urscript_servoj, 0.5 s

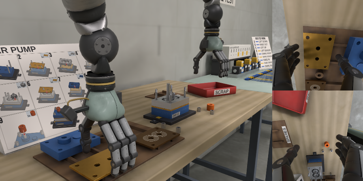R joints 91 48 -117 119 -66 -12 -22, 414 -234 143, 0 0 -100, -100 1 0, 103, tips 0 -61 145, 23 59 147, 0 59 147, -23 59 147. L joints 76 74 -121 109 -48 -17 -61, 345 418 37, 0 0 -100, 100 -1 0, 103, tips 0 61 145, 23 -59 147, 0 -60 147, -23 -60 147. Torso joints 927. Base. Camera -32 737 287, 65 -73 -21, -75 -66 -1
servoj([1.5848, 0.8431, -2.0471, 2.0731, -1.1473, -0.2106, -0.3777]) # right
rq_move(47) # right
set_thumb([0.000, -0.061, 0.145]) # right
set_index([0.023, 0.059, 0.147]) # right
set_middle([0.000, 0.059, 0.147]) # right
set_ring([-0.023, 0.059, 0.147]) # right
servoj([1.3203, 1.2848, -2.1114, 1.8964, -0.8340, -0.2951, -1.0643]) # left
rq_move(47) # left
set_thumb([0.000, 0.061, 0.145]) # left
set_index([0.023, -0.059, 0.147]) # left
set_middle([0.000, -0.060, 0.147]) # left
set_ring([-0.023, -0.060, 0.147]) # left
set_torso([0.927])
set_base([0.000, 0.000, 0.0000])

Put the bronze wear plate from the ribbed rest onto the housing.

rq_move(46) # right
set_thumb([0.000, -0.062, 0.145]) # right
servoj([1.2933, 1.2651, -2.1161, 1.8743, -0.8005, -0.2995, -1.0705]) # left
rq_move(45) # left
set_index([0.023, -0.060, 0.147]) # left
set_base([0.000, 0.000, -0.0001])
